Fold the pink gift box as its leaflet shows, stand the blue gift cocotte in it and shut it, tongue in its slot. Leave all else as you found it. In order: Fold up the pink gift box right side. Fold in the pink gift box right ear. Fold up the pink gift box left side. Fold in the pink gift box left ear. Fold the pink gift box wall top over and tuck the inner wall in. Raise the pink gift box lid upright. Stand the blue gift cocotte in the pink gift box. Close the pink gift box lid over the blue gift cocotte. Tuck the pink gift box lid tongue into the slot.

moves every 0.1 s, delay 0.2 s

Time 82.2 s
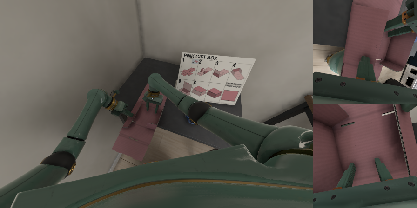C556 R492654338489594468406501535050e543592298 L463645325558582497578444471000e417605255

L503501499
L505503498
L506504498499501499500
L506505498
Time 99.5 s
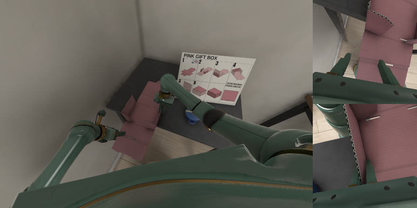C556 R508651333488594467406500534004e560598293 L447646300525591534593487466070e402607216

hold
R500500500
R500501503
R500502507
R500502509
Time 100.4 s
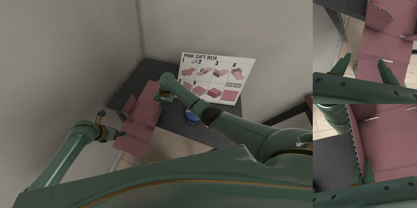C556 R507651337488594467406500534002e557596296 L447646300525591534593487466070e402607216

R501502509
R501502509
R500502509
R500503509
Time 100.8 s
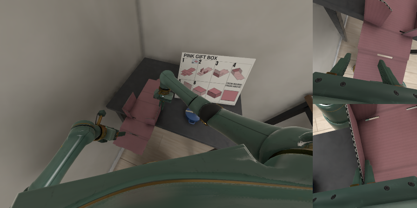C556 R507651341488594467406500534002e555594298 L447646300525591534593487466070e402607216

R500502509
R501502509
R501503508
R501503505
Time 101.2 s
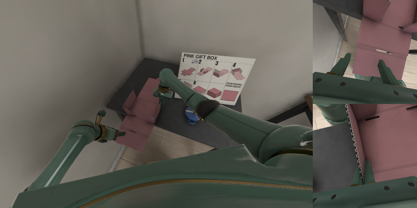C556 R507651345488594467406500534002e551590302 L447646300525591534593487466070e402607216

hold
hold
L495502493504500499505
R501502500 L489505486507499499509
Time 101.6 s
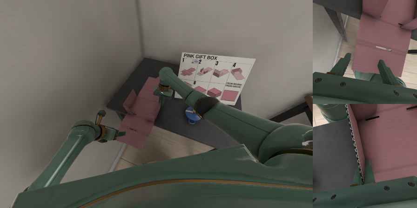C556 R507651347488594467406500534002e550589303 L447646300525591534593487466070e402607216

L488507483508499499500
L490507484508499499504
L492508486508500500500
R501503499 L494509488509500500504
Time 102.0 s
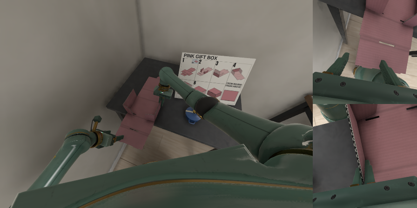C556 R507651347488594467406500534002e550589302 L443648294526586543593489466083e399603202

L495511489509499499500
L497512489508499499503
L498514491508499499500
L499516493509499499500
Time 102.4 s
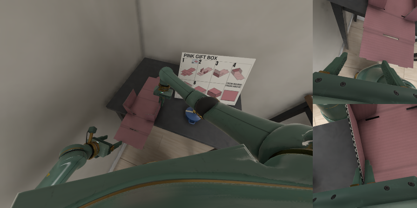C556 R507651347488594467406500534002e550589302 L440652289526581553593492465087e399600194

L501515497507499500500
L502514502505499500500
L504513508503500499500
L505512513
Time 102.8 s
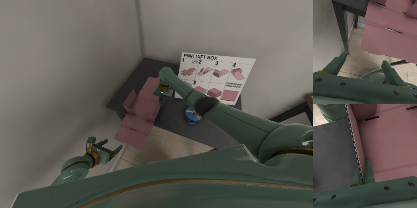C556 R507651347488594467406500534002e550589302 L440659287526574562594496465090e402598187

L506511519501500500500
L507510521502499499500
R501502499 L505505514
L502501505500500500500
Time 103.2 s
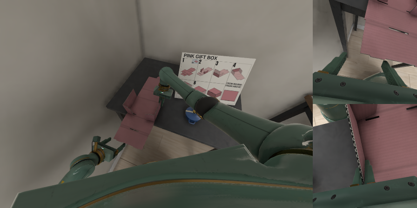C556 R507651347488594467406500534002e550589302 L442664292527571565594496465090e405602191

hold
hold
R501503499 L499496498500500501500
L499492497
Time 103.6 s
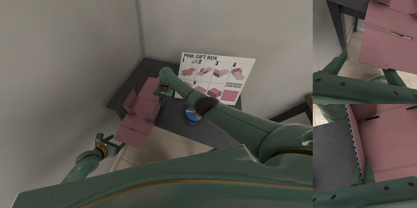C556 R507651347488594467406500534002e550589302 L443666296527571565594496466090e407604194

L500488498
L500486499499500499500
L500486500e497497498
L501486500499500498500e498498498
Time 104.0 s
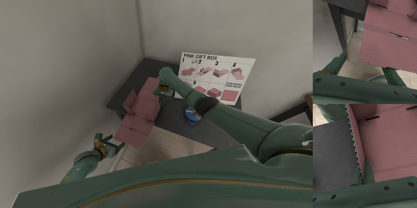C556 R507651347488594467406500534002e550589302 L443663295526571565594496466090e406604193

L501486500
L500486501500500498500
L501485503499500498500
L501483504499500497500
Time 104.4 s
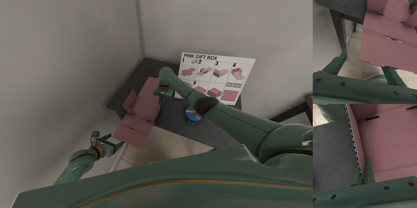C556 R507651347488594467406500534002e550589302 L443656295528571564594494466090e405602192

L502482506499500497500
L502483507499500497500
L503482508498500497500
L504482509497500498500
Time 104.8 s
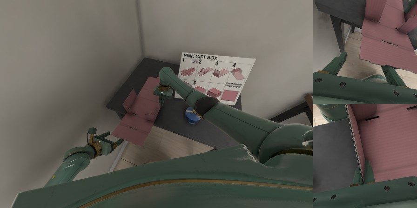C556 R507651347488594467406500535002e550589302 L443649296531571563593490466090e402601193

L504483510497500498500
L503484510497501498503
L503485511497501498500
L504487511496500498500
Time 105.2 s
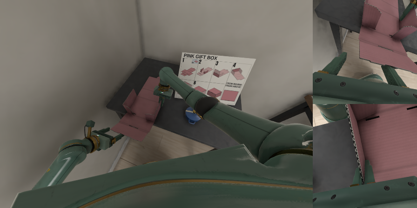C556 R507651347488594467406500535002e550589302 L445641300534572560593485466090e399602200

L504488511495500498500
L505489512495501498500
L505490513495501498500
L505492514495501498500
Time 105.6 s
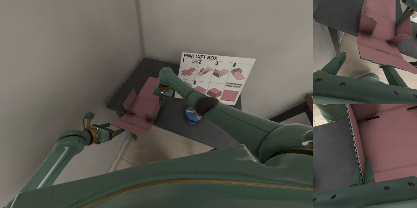C556 R507651347488594467406500535002e550589302 L446636304536574556592481466093e397603207

L505493514494501497500
L505493514494501497503
L505493515494501497500
L506494514494501497500
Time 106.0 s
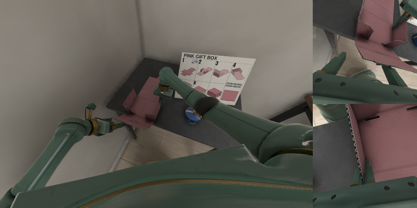C556 R507651347488594467406500535002e550589302 L449632310541578548590474466093e396603221

L506495514493501498500e504500526
L505496514493502498500e505500526
L506497515493502497500e504498526
L507498516494502497504
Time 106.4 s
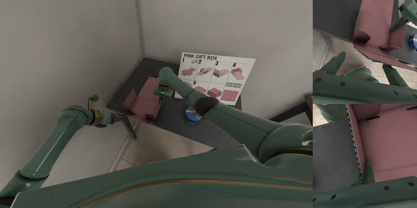C556 R507651347488594467406500535002e550589302 L451630316544580541589468467096e397603229

R501502499 L506499516494502498500
L505499514494502498500
R501503499 L503499508
L501499503499500499500
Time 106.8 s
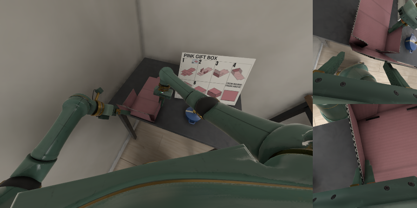C556 R507651347488594467406500535002e550589302 L453629322548582531586462467100e398602240

hold
R501502499
hold
hold
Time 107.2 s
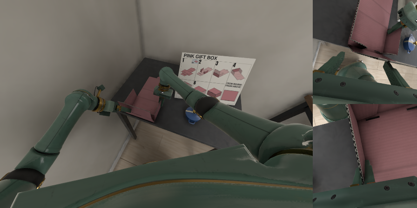C556 R507651347488594467406500535002e550589302 L454629324550582528585459468100e399601244

R501503499 L501500500500500500503
L501499502
L501499505500501499500
L500500506499502499504
L500500506499502499500
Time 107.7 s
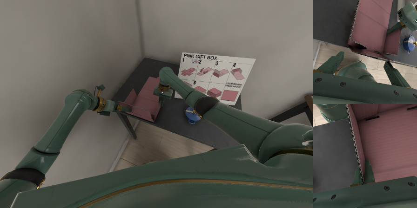C556 R507651347488594467406500535002e550589302 L454629325550582528585459467103e399601244

R501502499 L500500505500502499500
L501499505500502498503
L501499506500502499500
L501499506500502499500
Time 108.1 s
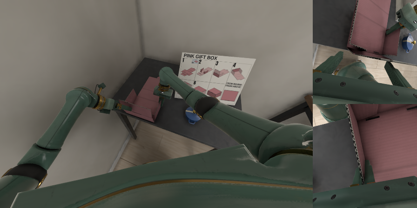C556 R507651347488594467406500535002e550589302 L454629327553581525583457464110e400600247

R501503499 L501500506500502499500
L502500506500502499500
L502500505500502499500
L502500505499502498500
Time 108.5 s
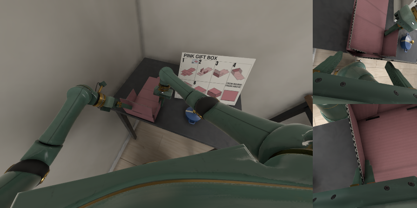C556 R507651347488594467406500535002e550589302 L455628330555580523581455461110e401600250

R501502499 L503500505
L503500505500502499500
L503500505500502499500
L503500505500502499500
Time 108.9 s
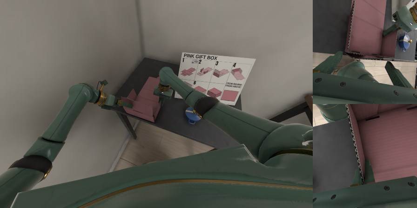C556 R507651347488594467406500535002e550589302 L456629332558579521579453460110e402599252

R501503499 L502501505500502499500
L502500506500502499500
L503500506499502499500
R501502499 L503501505499502500497
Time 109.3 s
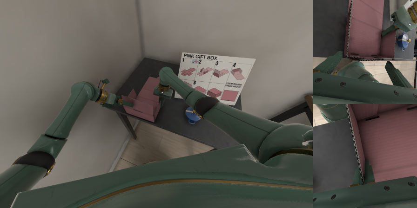C556 R507651347488594467406500535002e550589302 L457629334560578519576452457110e403599255

L503500505500502500500
L502500505500502500500
L503501505500502499491
R501503499 L503501505500502499500
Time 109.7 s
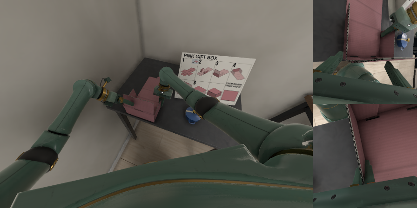C556 R507651347488594467406500535002e550589302 L458629336561578516574451454107e405598258

L504500505499501499500
L504500504499501499500
L505501504499501498491
L505501504499501499500
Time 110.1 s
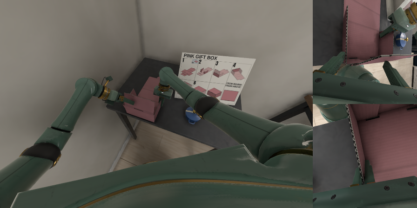C556 R507651347488594467406500535002e550589302 L459629338563577513572449452098e407597261

L505501505498501499500
L505501504
L504501503
R501502498
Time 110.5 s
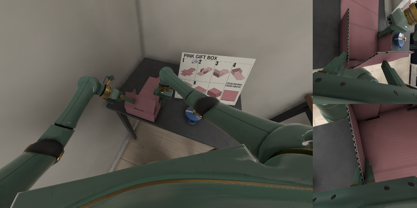C556 R507651348488594467406500535002e550589302 L461629340565576510570447452089e409596263

hold
R501503498
hold
L501500500499499500496
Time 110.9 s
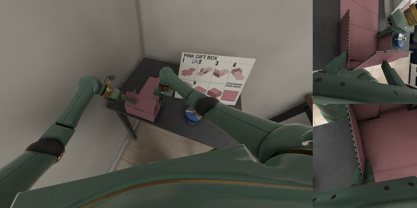C556 R507651347488594467406500535002e550589302 L462629340565576510570447452089e409596264

L502501502
L502502504499499501500
L502503505499499502500
L503503505499499502500
L503503505
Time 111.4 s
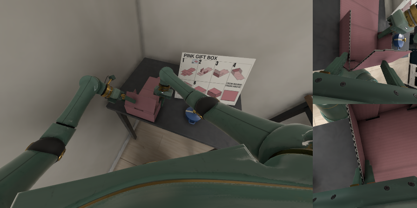C556 R507651347488594467406500535002e550589302 L462630340564576509570446453085e410596265

L503503505499498502497
L503503506499498504500
L502503506499499505500
L502503505499499504500
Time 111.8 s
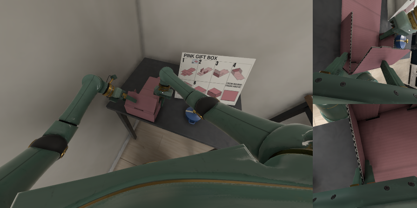C556 R507651347488594467406500535002e550589302 L463631343562578509572448455082e412594268

L502503505499499504500
L502503505499499505496
L503503505499499506500
L502504504499498508500
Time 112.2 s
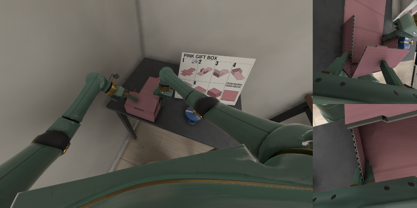C556 R507651347488594467406500535002e550589302 L464632345557582508576452456078e414593271

L502504504499498508500
L502504504498499508496
L502505503498499508500
L501506503499498508500
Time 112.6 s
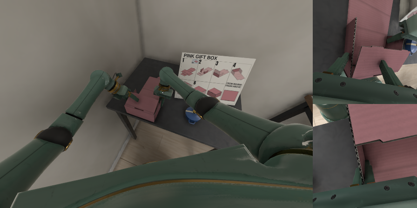C556 R507651347488594467406500535002e550589302 L464634346548588507581459458075e416591274

L501507502499499509500
L502507502499499509500
L501507501499498508500
L500507500499498508500
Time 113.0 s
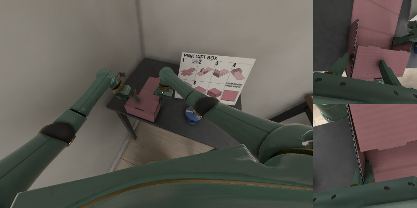C556 R507651347488594467406500535002e550589302 L465636347538592506586467460074e418589276

L500506499499498508500
L500506498499498507500
L500505498499498506500
hold
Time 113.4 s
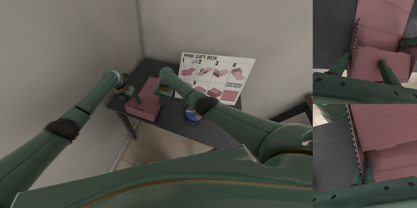C556 R507651347488594467406500535002e550589302 L465638347526596505590477463074e421588278

hold
L501502499500500501500
L501504499500500502500
L500506497500500504500
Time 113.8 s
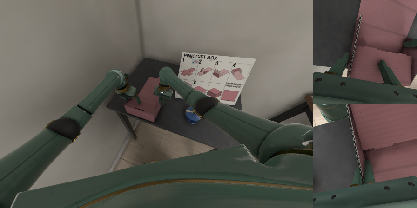C556 R507651347488594467406500535002e550589302 L465639347521598504592481465074e422588279

L500506496499501506500
L501506496499501507500
L501506496499501506500
L500507496499501505500
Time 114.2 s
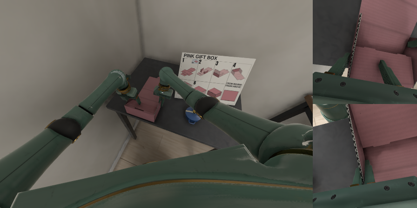C556 R507651347488594467406500535002e550589302 L464641346516599504592486465074e423588279

L499507495498501505500
L498506494498500505500
R501502499 L498505495498500504500
L498505495498501504500
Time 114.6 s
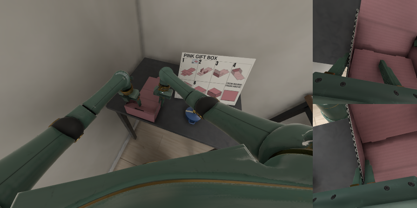C556 R507651347488594467406501535002e550589302 L465643345509600502593493464074e425588280

L498504494498501503500
L498503494497500503500
L497503494497500503500
L497503494497501502500
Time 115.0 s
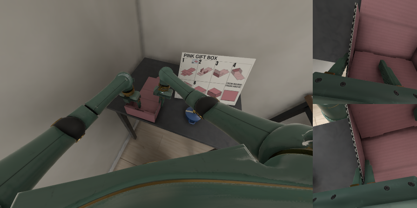C556 R507651347489594467406501534002e550589302 L464645343503600499593497464074e426588280

L498503494498501501500
L498503494
L498502494499501501500
L498502494498501501500
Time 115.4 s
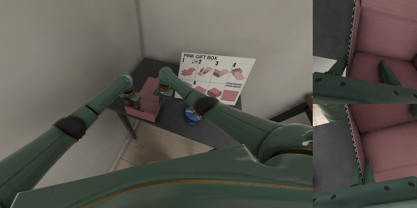C556 R507651347489594467406501533002e550588302 L463646340501600496593498464074e426588279

L498502495
L498502495
L498501495
hold
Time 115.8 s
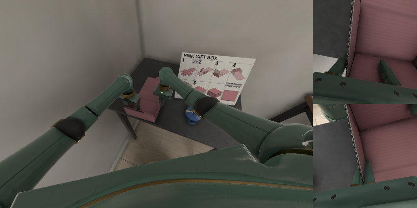C556 R507651347489594467406501533002e550589302 L462647339500600494593498464074e426589279

R501503500
R501502500
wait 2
R501504500
R501506500
R501507500
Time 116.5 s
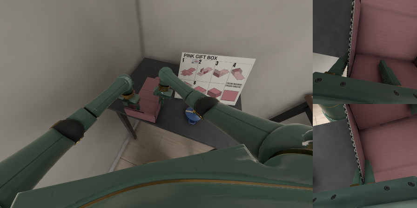C556 R507651347489594467405501532002e550588302 L462647338500600494593498464074e425589278

R501508500
hold
L499502499
hold
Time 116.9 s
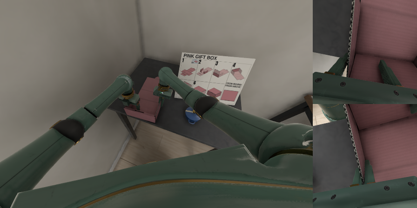C556 R507651347489594467405501532002e549588303 L462646338500600495593498465074e425589279

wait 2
L498502497
L497502496
L496502495
L495502494
L495502494
